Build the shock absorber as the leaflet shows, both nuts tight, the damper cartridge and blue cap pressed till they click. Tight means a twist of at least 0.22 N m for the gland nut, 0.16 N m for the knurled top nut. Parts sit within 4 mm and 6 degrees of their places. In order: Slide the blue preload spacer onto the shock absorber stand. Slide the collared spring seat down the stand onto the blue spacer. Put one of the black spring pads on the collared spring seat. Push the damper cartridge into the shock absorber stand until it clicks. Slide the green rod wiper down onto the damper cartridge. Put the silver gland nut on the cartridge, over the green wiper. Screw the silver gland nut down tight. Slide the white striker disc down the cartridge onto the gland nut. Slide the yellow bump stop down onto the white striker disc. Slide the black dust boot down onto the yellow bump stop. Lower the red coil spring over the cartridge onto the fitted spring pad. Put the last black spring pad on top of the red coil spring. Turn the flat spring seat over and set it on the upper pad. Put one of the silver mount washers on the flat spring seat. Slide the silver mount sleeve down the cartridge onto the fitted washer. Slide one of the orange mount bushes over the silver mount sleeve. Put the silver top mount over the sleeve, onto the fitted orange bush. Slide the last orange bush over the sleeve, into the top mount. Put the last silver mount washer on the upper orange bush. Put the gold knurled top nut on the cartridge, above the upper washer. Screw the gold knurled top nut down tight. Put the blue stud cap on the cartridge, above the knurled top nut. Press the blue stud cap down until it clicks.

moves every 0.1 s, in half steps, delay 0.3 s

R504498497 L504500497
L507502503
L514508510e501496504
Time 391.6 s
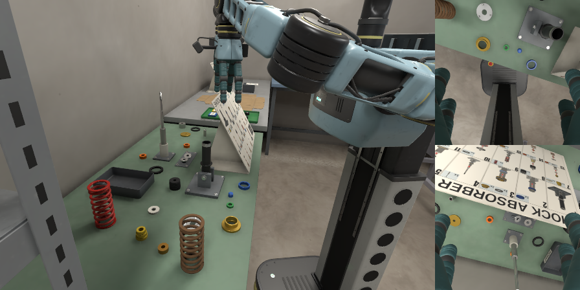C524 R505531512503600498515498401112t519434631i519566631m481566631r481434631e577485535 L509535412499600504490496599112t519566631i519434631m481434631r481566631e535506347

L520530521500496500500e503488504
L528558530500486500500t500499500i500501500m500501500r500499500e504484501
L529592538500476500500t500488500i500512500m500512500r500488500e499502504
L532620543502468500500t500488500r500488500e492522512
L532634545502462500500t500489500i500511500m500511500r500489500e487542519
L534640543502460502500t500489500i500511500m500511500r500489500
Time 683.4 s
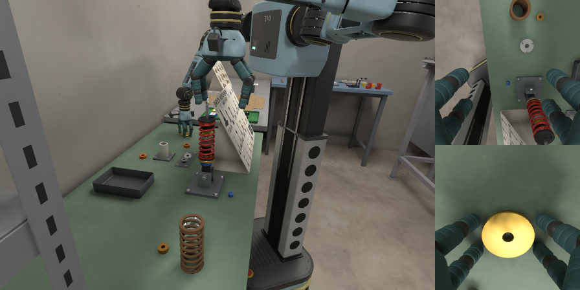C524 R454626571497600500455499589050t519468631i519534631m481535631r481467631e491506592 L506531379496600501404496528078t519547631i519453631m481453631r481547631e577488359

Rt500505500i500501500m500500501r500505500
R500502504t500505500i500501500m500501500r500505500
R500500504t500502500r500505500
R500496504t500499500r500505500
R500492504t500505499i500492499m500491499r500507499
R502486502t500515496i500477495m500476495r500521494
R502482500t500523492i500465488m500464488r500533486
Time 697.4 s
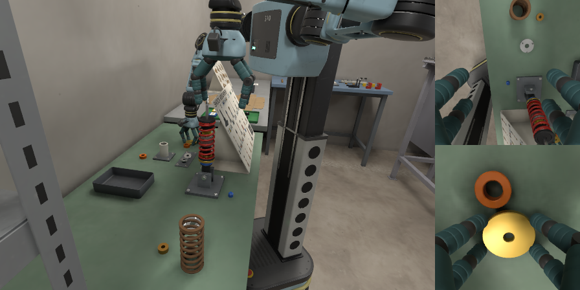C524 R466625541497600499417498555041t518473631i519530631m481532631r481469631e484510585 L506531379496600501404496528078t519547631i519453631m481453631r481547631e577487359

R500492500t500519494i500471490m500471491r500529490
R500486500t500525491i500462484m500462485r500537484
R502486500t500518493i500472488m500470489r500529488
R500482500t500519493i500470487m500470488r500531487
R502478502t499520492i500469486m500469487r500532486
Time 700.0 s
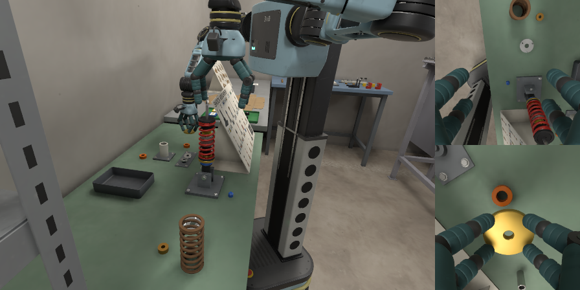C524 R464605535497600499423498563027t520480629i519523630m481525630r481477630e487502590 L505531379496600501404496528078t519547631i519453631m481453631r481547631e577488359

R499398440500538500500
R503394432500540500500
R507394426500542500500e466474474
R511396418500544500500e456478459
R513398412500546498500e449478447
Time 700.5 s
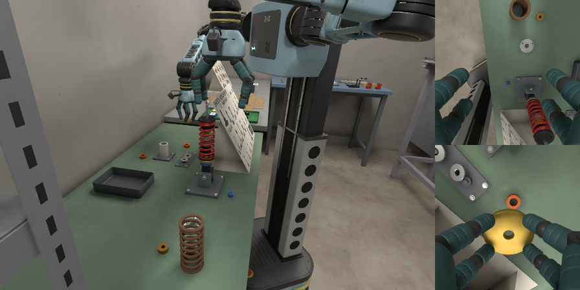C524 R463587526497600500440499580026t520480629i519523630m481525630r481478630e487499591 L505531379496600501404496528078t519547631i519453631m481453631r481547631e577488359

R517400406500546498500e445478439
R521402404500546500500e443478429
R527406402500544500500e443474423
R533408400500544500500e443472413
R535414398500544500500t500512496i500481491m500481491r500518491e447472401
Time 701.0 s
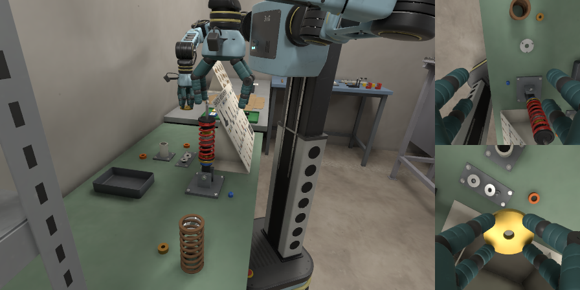C524 R465565508497600501469498595026t520480629i519523630m481524630r481478630e476494581 L505531379496600501404496528078t519547631i519453631m481453631r481547631e577487359

R537418394500546498500t500512496i500483492m500482491e451470395
R541426392500546498500t500494506i500509508m500507507r500492507e457470389
R543430391500546498500t500495505i500507506m500506505r500493506e465466384
R545438393500544500500t500498503i500504504m500503504r500496504
R547444393498542500500t500503501i500499502m500499502r500501502
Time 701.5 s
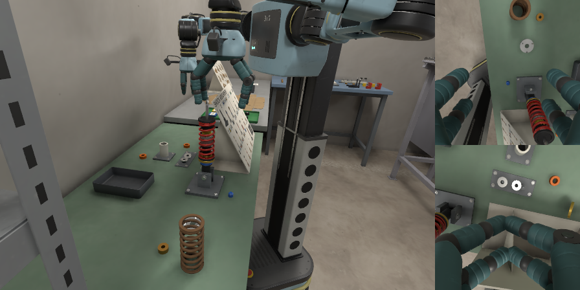C524 R471550490497600502497498600000t519493627i519504625m481506626r481496626e468489566 L506531379496600501404496528078t519547631i519453631m481453631r481547631e577487359

R547454399498540500500t500504500i500497501m500497501r500503501
R547462405498536500500t500505500i500496500m500496500r500504500
R543470411498534500500t500504500i500496500m500495500r500504500
R539476416498532500500t500509496i500486493m500486493r500514493
R537482424498528500500t500518490i500473483m500473484r500526484
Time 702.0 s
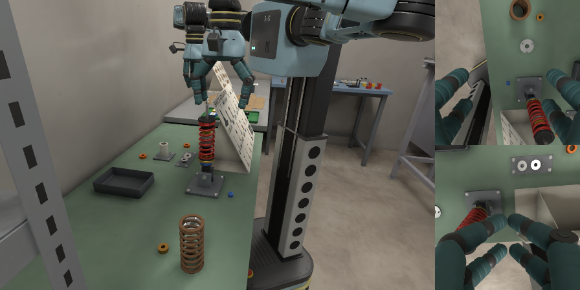C524 R481539469498600503526497597000t519492631i519508631m481509631r481492631e463483543 L506531379496600501404496528078t519547631i519453631m481453631r481547631e577487359

R533488432498526500500t500523485i500465475m500466475r500534475
R529494442498522502500m500467476r500533476
R525500450498520502500
R521506458498516500500
R518512466498514500500
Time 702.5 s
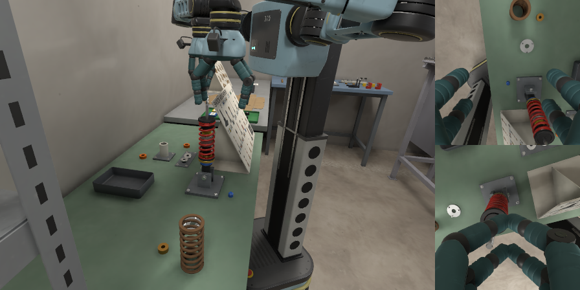C524 R488535453499600504545497589000t519496630i519505631m481505630r481496630e464480524 L506532379496600501404496528078t519547631i519453631m481453631r481547631e577487359

R514514476498510500500
R510512484498508500500t500521487
hold
hold
hold
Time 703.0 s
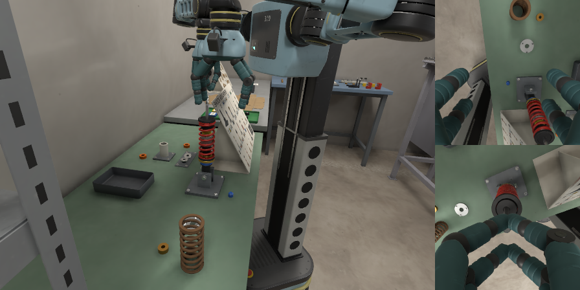C524 R492536445499600503553498584000t519496630i519505631m481505630r481496630e467480515 L506531379496600501404496528078t519547631i519453631m481453631r481547631e577487359

hold
hold
hold
R502500504
R502500506
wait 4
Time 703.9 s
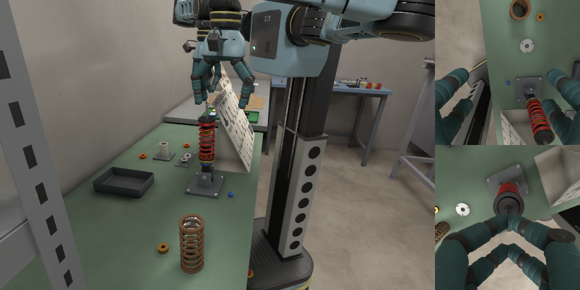C524 R492537444499600503555498584000t519496630i519505631m481505630r481496630e467481514 L506531379496600501404496528078t519547631i519453631m481453631r481547631e577487359

R490492514
R480484530i500467476m500468477r500531477
R465484556498494498500t500508494i500481487m500482488r500518488
R455490579498486496500t500483501i500512500m500512500r500487500
R447502603496478494500t500470502i500531501m500531501r500469502
R445514621496472492500t500467502i500537502m500533502r500464502
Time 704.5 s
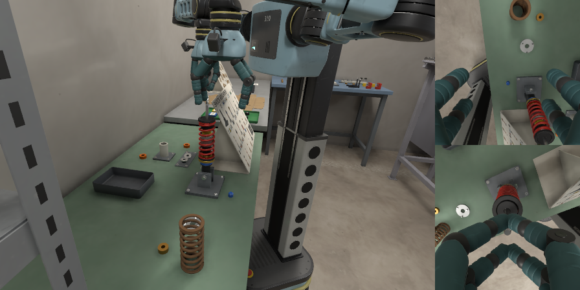C524 R490536447499600502554498584000t519495630i519505631m481505630r481495630e466480519 L506532379496600501404496528078t519547631i519453631m481453631r481547631e577487359

R446526631496468490500t500477500m500527500r500472500
R450534637496466488500m500515499
R454542639496466488500
R458546639498466488500t500498500
R462552640498466488500r500499500
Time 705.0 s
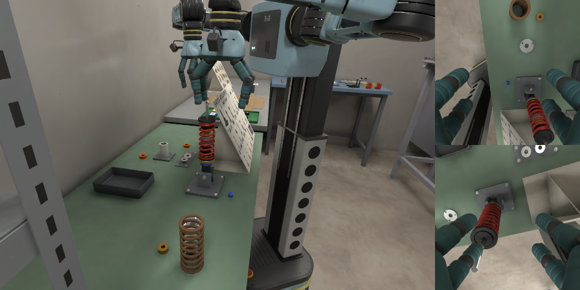C524 R480538467504600499541499591062t519460631i519539632m481538632r481461632e463483539 L505531379496600501404496528078t519547631i519453631m481453631r481547631e577487359

R466556638498466488500e550524625
R472562638500464486500
R476566636500464486500
R482570634500464488500
R486574630500466488500
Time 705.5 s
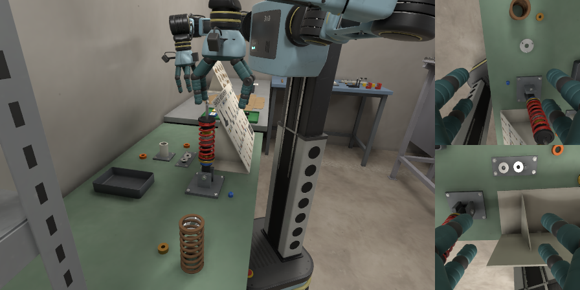C524 R471547493512599498519499598068t519457631i519542631m481542631r481457631e468490567 L506531379496600501404496528078t519547631i519453631m481453631r481547631e577488359

R492580628502466488500
R498582626502466488500
R508586624502466488500
R515590620502466488500
R525594616504466488500
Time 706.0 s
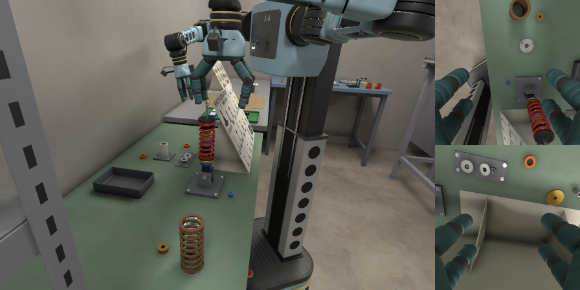C524 R467564521522598502492499600068t519457631i519542631m481542631r481457631e483495588 L506531379496600501404496528078t519547631i519453631m481453631r481547631e577487359

R533598608504466488500
R543602601506464488500
R553604591506464488500
R563606579506466490500
R573604565506466490500
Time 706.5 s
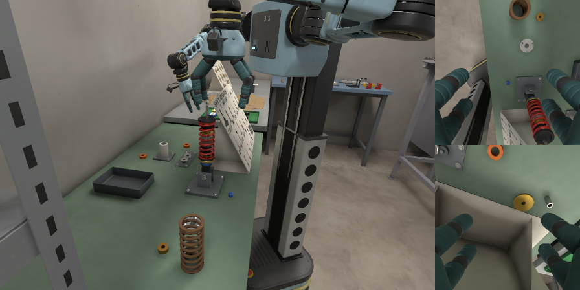C524 R470581541529595509472499596068t519457631i519542631m481542631r481457631e491497595 L506531380496600501404496528078t519547631i519453631m481453631r481547631e577487359

R579600551504468490500
R580592539504468492500e486524486
R572578527504474492500e482526482
R560562517504478494500
R542540511
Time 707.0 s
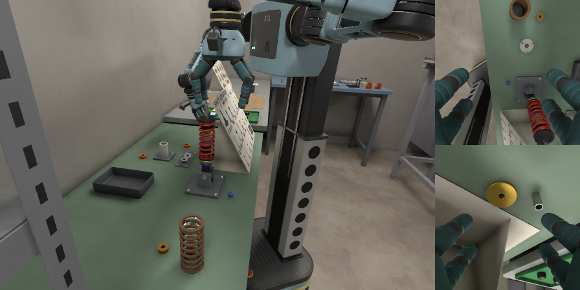C524 R483601555533592520450499587068t519457631i519542631m481542631r481457631e493501595 L505531380496600501404496528078t519547631i519453631m481453631r481547631e577487359

hold
hold
hold
hold
hold
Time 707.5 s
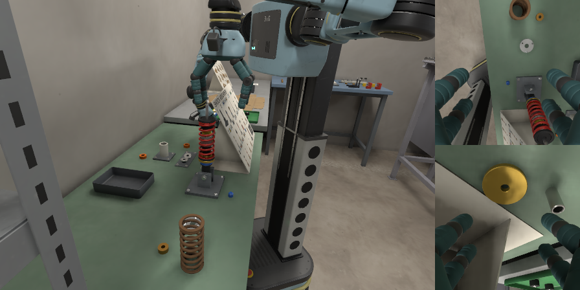C524 R492611558533591526441499580068t519457631i519542631m481542631r481457631e491506592 L505531379496600501404496528078t519547631i519453631m481453631r481547631e577488359

hold
hold
R500500500
R500500498
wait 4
R502514500
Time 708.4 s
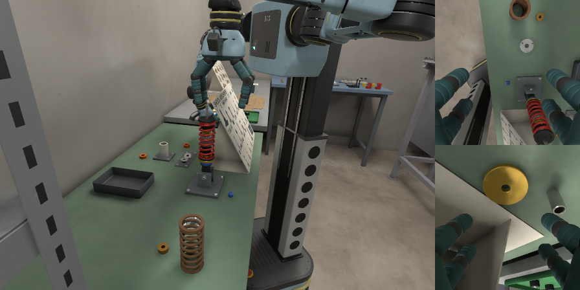C524 R492612557533591525441499580068t519457631i519542631m481542631r481457631e490506592 L505531379496600501404496528078t519547631i519453631m481453631r481547631e577488359

R502528500
R502544498
R500552496
R502548496
R502538498
R502524500
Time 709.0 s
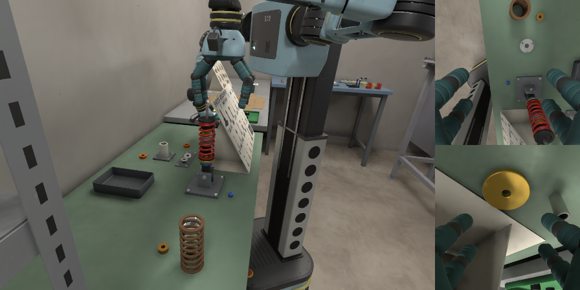C524 R492616557533591526441499580068t519457631i519542631m481542631r481457631e488509589 L506531379496600501404496528078t519547631i519453631m481453631r481547631e577488359

hold
R502506500
R502502500
hold
hold
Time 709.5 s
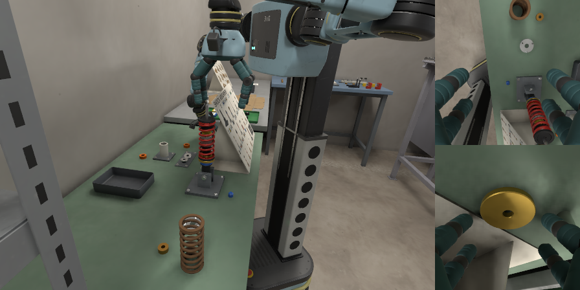C524 R492622557533591526441499580068t519457631i519542631m481542631r481457631e487512587 L506531379496600501404496528078t519547631i519453631m481453631r481547631e577488359

Rt500511500i500489500m500488500r500512500
hold
Rt500511500i500489500m500488500r500512500
Rt500512500i500488500m500488500r500512500
Rt500512500i500487500m500488500r500512500
Rt500506500i500494500m500495500r500506500
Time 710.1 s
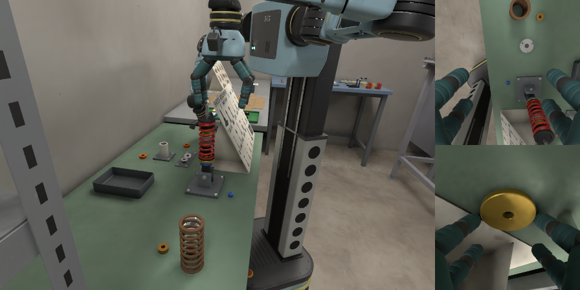C524 R492623557533591525441499580050t519467631i519533631m481533631r481466631e487512587 L505531379496600501404496528078t519547631i519453631m481453631r481547631e577488359

Rt500510497i500484495m500486496r500514496
Rt500519492i500470488m500475489r500525489
Rt500526489i500461481m500468483r500532483
Rm500478488r500522488
Rm500486492r500514492
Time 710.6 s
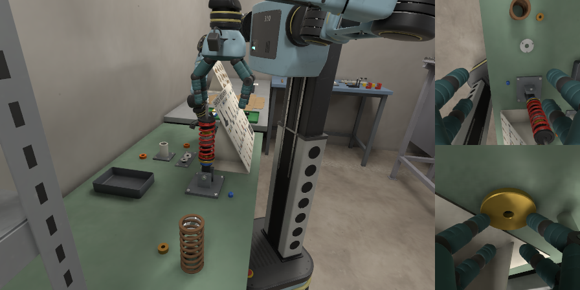C524 R492622557533591526441499580036t519475632i519527632m481517629r481483629e487512587 L506531379496600501404496528078t519547631i519453631m481453631r481547631e577488359

hold
R500502500
R498502498
R492502492
R486502486
R478500480
R472500476
R466500472
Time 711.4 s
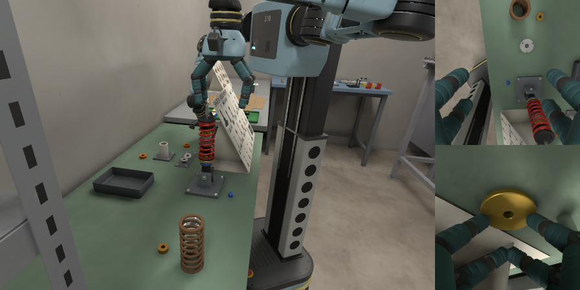C524 R492622556533591526441499581035t518475631i519527632m481505624r481495624e487512587 L506531379496600501404496528078t519547631i519453631m481453631r481547631e577488359

R462500468
R460500466
R462500468
R466498472
R470498474
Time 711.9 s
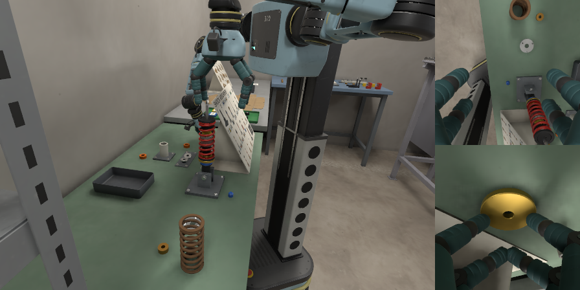C524 R485622551533591526441499581035t518475631i519527632m481505624r481495624e484514583 L505531379496600501404496528078t519547631i519453631m481453631r481547631e577488359

R476494478t500523491i500465484m500489495r500510495
R482490484t500517494i500473490m500498499r500502499
R486484488t500512496i500480493m500504502r500496502
R490482490i500480494
R492480492m500502501
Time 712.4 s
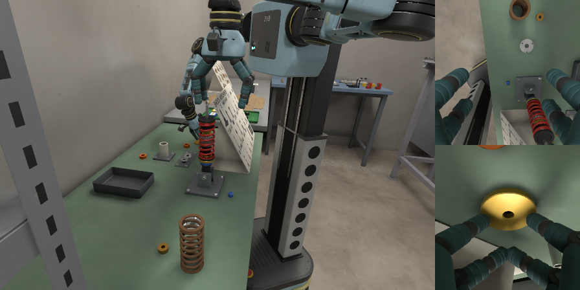C524 R479622545533591526441499580035t518475631i519527632m481506625r481494625e480515578 L505531379496600501404496528078t519547631i519453631m481453631r481547631e577488359

R494480494
R496484496
R498488498
R498492498
hold
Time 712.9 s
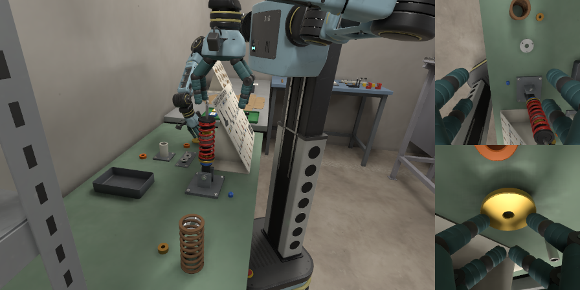C524 R477618543533591525441499580036t518475631i519527632m481509626r481491626e480514578 L505531379496600501404496528078t519547631i519453631m481453631r481547631e577488359

hold
hold
R498498498
R496498496
R490500490
R484500486
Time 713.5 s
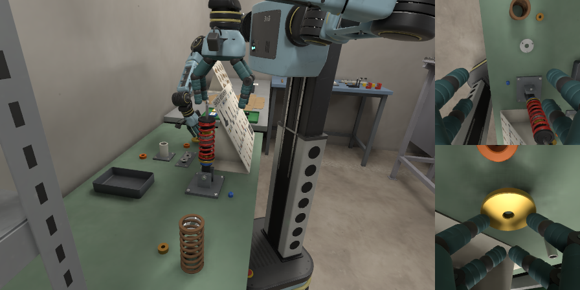C524 R476617543533591525441499580036t518475631i519527632m481509626r481491626e480514578 L505531379496600501404496528078t519547631i519453631m481453631r481547631e577488359

R476500478
R470498472
R466498468
R464498466500500502500
R466500468e480504464
